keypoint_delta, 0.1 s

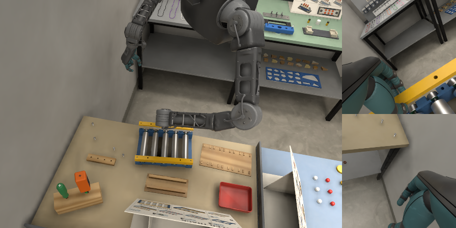R -139 1027 1161, 37 90 21, -79 43 -44, 23, tips 15 20 124, 15 73 126, 6 43 74, -10 40 66. L 43 1112 829, -1 100 2, -5 2 -100, 15, tips 15 -31 124, 24 -61 125, 6 -62 125, -10 -43 55. Base. Camera 1211, 5 78 63, 100 -6 0

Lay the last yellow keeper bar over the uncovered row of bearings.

R500500500503498501496502497t500500500i500500500m500500500r500500500 L498506496505500521503500491t502479492i498512496m499511495r500501500 B500500500
